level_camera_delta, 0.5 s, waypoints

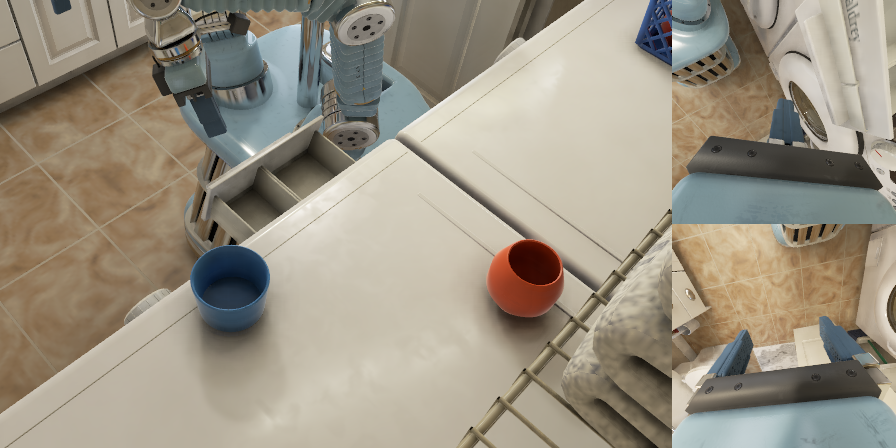R -431 740 1015, 0 100 0, 71 0 -71, 94. L -112 735 716, 33 93 -15, 15 -21 -97, 0. Camera 1645, 7 80 60, 100 -9 0

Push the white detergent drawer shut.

R500500500500500500500 L514495493496534477501
